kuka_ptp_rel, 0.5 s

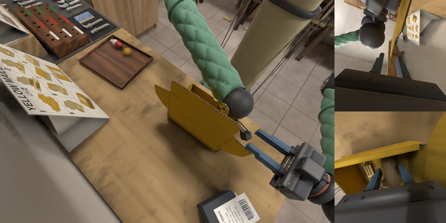R joints 59 5 -91 76 60 -79 -25, 705 215 35, 0 0 -100, 99 17 0, 48. L joints 17 19 9 88 106 -92 111, 767 310 266, 13 -99 0, 99 13 -8, 34. Torso joints 890. Base. Camera 1007 244 612, -33 -32 -89, -76 65 5

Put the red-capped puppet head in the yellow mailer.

R: PTP_REL {A1 4.06, A2 5.28, A3 2.77, A4 9.49, A5 3.42, A6 -5.67, A7 1.93}
R: GRIP(52.3)
L: PTP_REL {A1 0.02, A2 0.00, A3 -0.02, A4 0.11, A5 -0.02, A6 0.04, A7 0.12}
SET_torso({t1 -0.9})
